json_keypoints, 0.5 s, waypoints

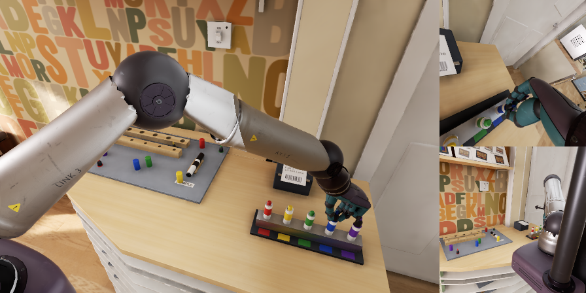R 518 -547 111, -7 1 -100, 57 -82 -4, 8, tips 15 31 124, 24 54 125, 7 54 125, -10 43 56, -22 42 51. Base. Camera 18 -400 643, 76 26 -59, 32 -95 0
{"arm": {"points": [526.0, -548.4, 231.1, 510.3, -536.0, 112.0, 526.2, -558.9, 110.8], "thumb": [15.2, 31.1, 124.3], "index": [23.7, 54.2, 124.7], "middle": [6.5, 53.8, 125.1], "ring": [-9.9, 42.9, 55.7], "little": [-21.8, 42.0, 50.8]}, "base": [0.0, 0.0, 0.000]}

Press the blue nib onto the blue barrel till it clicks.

{"arm": {"points": [525.7, -548.5, 231.0, 512.6, -538.7, 111.7, 524.1, -555.1, 110.7], "thumb": [18.2, 42.4, 121.3], "index": [21.6, 48.1, 122.6], "middle": [6.5, 49.7, 123.0], "ring": [-10.2, 42.3, 56.0], "little": [-21.2, 40.7, 52.0]}, "base": [-0.1, 0.4, 0.000]}
